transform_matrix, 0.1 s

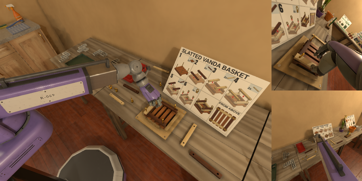R 533 -381 867, -1 0 -100, -22 -97 0, 32, tips 15 24 122, 24 71 123, 6 71 123, -8 31 78, -18 32 70. Base. Camera 129 -619 1485, 51 45 -73, 53 -83 -14
matrix: 0.974 -0.225 -0.009 0.533 -0.225 -0.974 0.005 -0.381 -0.010 -0.003 -1.000 0.867; gripper: 0.032; thumb: 0.015 0.024 0.122; index: 0.024 0.071 0.123; middle: 0.006 0.071 0.123; ring: -0.008 0.031 0.078; little: -0.018 0.032 0.070
base: 0.000 0.000 0.000

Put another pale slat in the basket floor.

matrix: 0.977 -0.212 -0.002 0.525 -0.212 -0.977 0.002 -0.421 -0.003 -0.001 -1.000 0.872; middle: 0.007 0.071 0.123; little: -0.018 0.032 0.071
